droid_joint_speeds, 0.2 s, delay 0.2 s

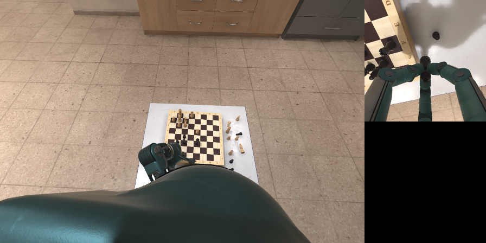R joints -49 -9 119 -40 -99 -112, 299 147 506, 0 0 -100, -87 50 0, 7, tips 0 -11 152, 11 6 152, -10 6 152. Torso joints 385. Camera 94 23 1264, 49 17 -86, 34 -94 0

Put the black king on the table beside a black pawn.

[-0.09, -0.09, -0.42, 0.04, 0.36, 0.33, 1.00, 0.000, 0.000, 0.000, 0.000, 0.000, 0.000, 0.000, 0.000, 0.000, 0.000]
